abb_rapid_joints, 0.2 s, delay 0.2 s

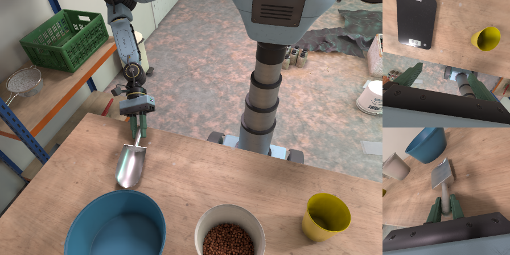R joints 14 77 -55 111 -22 -11 -70, 434 -344 24, 78 35 -52, 21 -93 -31, 21. L joints 88 60 -75 96 -90 103 -144, 460 359 246, 0 0 -100, 0 -100 0, 110. Torso joints 367. Camera 880 48 684, -60 -27 -75, -34 94 -7
T_ROB_R: MoveAbsJ [14.0,77.1,-54.7,111.3,-22.2,-11.1,-69.6], vmax, fine, tool0;
T_ROB_R: g_MoveTo 21.5;
T_ROB_L: MoveAbsJ [87.6,59.8,-74.7,95.5,-89.9,103.3,-144.4], vmax, fine, tool0;
T_ROB_L: g_MoveTo 110.0;
Set_torso [367.1];

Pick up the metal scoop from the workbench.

T_ROB_R: MoveAbsJ [25.0,79.8,-63.6,116.5,-9.7,-16.0,-77.6], vmax, fine, tool0;
T_ROB_R: g_MoveTo 0.0;
